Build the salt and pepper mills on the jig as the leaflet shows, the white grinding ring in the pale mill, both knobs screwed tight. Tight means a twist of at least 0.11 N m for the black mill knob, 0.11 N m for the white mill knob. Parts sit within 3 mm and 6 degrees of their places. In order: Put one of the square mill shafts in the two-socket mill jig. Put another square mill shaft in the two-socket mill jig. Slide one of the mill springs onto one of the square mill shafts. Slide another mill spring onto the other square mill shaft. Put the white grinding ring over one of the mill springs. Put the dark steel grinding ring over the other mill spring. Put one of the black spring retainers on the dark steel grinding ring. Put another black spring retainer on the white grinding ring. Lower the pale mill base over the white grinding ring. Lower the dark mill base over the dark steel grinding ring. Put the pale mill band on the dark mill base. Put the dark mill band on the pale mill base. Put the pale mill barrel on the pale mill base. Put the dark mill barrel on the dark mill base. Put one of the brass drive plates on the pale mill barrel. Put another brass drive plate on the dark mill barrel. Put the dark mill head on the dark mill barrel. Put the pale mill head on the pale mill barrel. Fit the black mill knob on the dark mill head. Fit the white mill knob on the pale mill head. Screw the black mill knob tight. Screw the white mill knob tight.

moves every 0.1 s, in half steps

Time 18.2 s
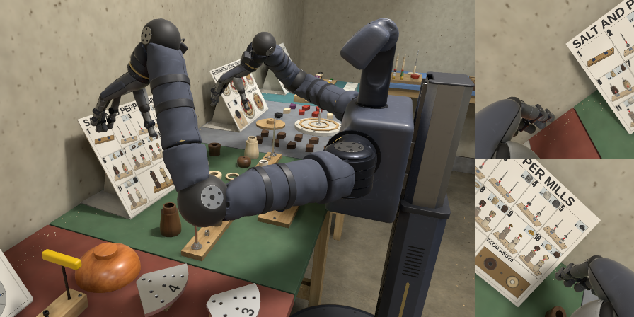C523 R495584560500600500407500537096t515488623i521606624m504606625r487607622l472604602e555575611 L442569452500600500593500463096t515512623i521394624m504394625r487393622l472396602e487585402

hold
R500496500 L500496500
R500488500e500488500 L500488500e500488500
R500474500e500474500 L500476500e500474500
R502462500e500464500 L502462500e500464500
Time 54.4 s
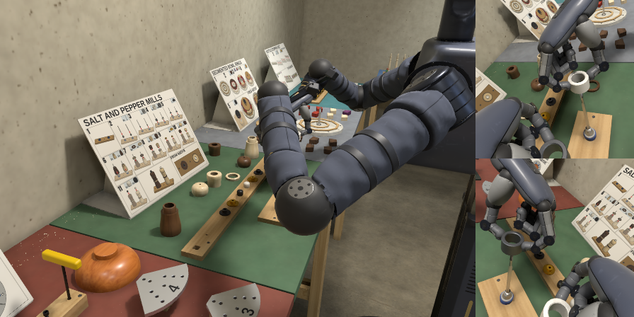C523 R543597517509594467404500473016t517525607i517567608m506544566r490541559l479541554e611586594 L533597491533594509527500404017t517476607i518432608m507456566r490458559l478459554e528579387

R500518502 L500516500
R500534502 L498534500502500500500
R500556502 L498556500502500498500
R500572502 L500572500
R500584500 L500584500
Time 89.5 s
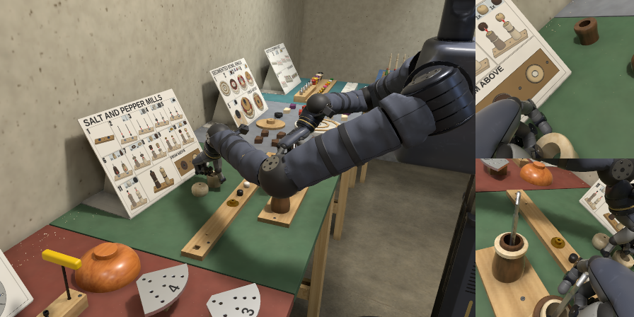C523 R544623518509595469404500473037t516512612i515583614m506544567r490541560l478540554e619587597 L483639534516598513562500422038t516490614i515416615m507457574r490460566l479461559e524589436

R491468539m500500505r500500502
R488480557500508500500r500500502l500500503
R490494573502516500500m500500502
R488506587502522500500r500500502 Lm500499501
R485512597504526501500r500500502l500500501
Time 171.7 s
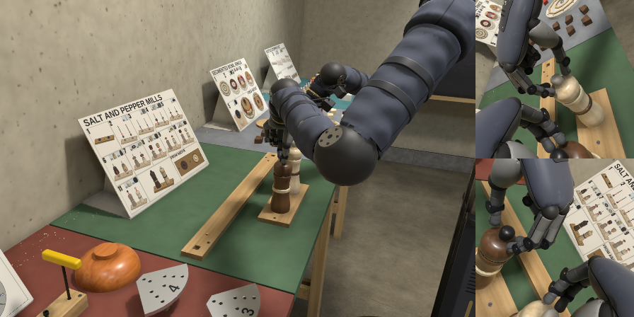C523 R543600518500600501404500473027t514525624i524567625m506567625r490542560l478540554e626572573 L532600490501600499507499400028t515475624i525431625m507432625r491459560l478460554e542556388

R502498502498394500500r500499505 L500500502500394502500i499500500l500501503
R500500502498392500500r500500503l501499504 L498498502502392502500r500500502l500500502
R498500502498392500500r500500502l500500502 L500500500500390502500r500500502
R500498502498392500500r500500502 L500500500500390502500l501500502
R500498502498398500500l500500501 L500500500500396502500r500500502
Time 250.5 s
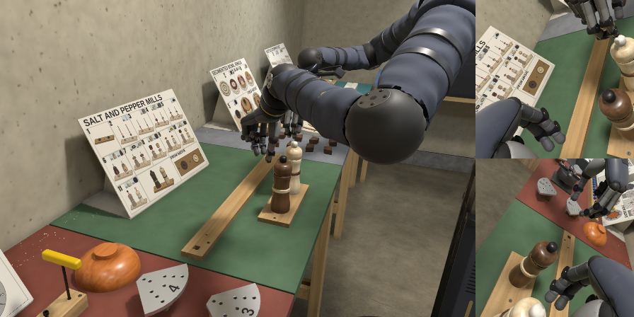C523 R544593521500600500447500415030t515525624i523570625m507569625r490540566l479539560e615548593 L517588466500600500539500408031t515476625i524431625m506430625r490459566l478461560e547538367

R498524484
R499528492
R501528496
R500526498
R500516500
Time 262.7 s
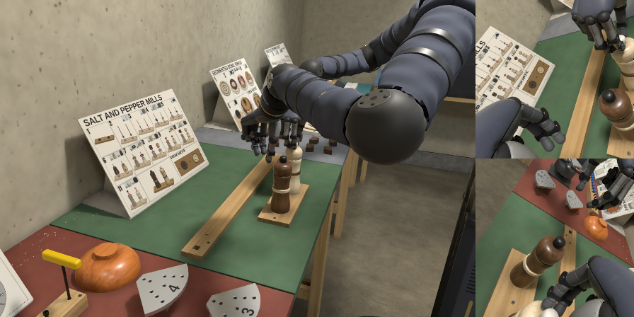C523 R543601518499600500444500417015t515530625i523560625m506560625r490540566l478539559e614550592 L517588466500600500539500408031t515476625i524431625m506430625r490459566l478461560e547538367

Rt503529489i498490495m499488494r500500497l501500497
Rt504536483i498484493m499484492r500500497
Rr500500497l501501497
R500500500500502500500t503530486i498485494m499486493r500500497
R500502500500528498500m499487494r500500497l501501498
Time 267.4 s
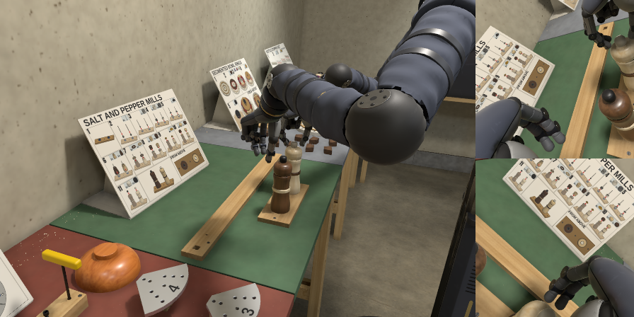C523 R543598519500600500403500525030t515525625i524569625m506570625r490541563l478539558e620572571 L517588466500600500539500408031t515476625i524431625m506430625r490459566l478461560e547538367

R512462558500496500500r500500502
R519468585500496500500l501500501
R523472600500496500500r500499501
R520478591500496500500e555446570
R515484571500496500500
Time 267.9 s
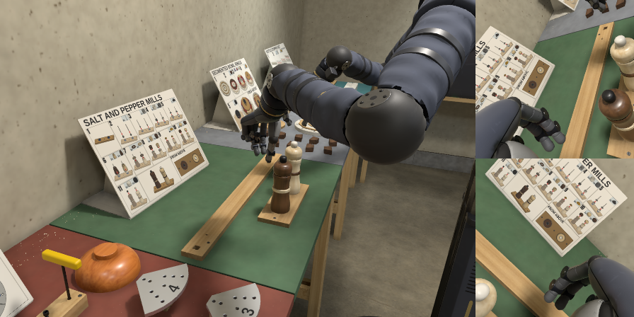C523 R548590540500600500402500521030t515525625i524569625m506570625r490540566l479539559e631562587 L517588467500600500539500408031t515476625i524431625m506430625r490459566l478461560e547538367

R509488542
R504494517
hold
hold
R500502500
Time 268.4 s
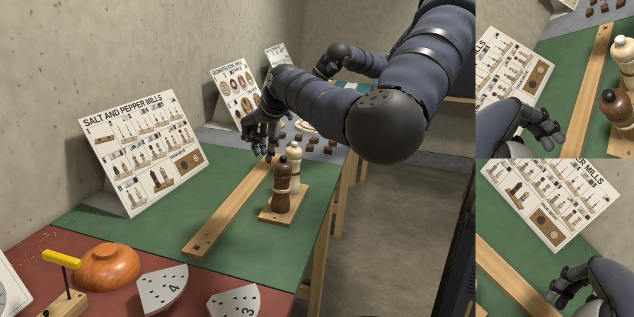C523 R549588546500600500402500520030t515525625i524569625m506570625r490540566l479539559e635558591 L517589466500600500539500408031t515476625i524431625m506430625r490459566l478461560e547538367

hold
hold
hold
hold
hold
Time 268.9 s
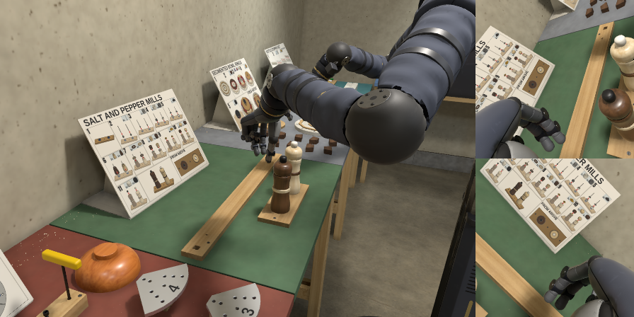C523 R549589546500600500402500520030t515525625i524569625m506570625r490540566l479539559e635558591 L517588466500600500539500408031t515476625i524431625m506430625r490459566l478461560e547538367

hold
hold
hold
hold
hold
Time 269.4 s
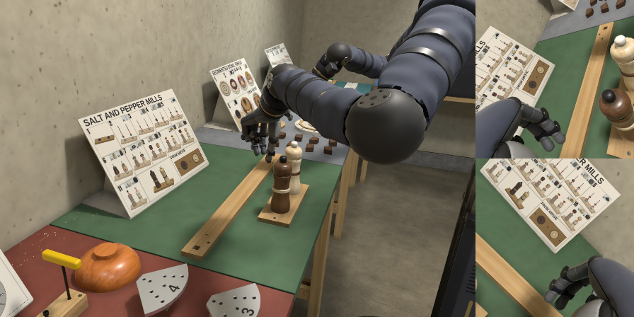C523 R549589546500600500402500520030t515525625i524569625m506570625r490540566l479539559e634558591 L517588467500600500539500408031t515476625i524431625m506430625r490459566l478461560e547538367

done
